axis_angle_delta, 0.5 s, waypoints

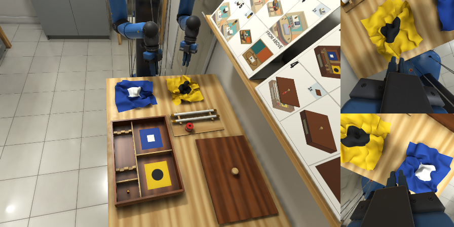R 455 -54 914, 29 9 -95, 58 -81 10, 10. L 396 146 914, 33 -10 -94, -61 -78 -13, 10. Base. Camera 1244 -258 1619, -56 25 -79, 24 96 13

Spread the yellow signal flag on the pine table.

right position: 7.2 6.2 -2.7; rotation: -0.23 0.24 0.94 32.0; gripper: 0.7
left position: 2.3 1.5 -2.7; rotation: 0.29 0.18 -0.94 33.3; gripper: 0.7
base: 0.0 0.0 0.0
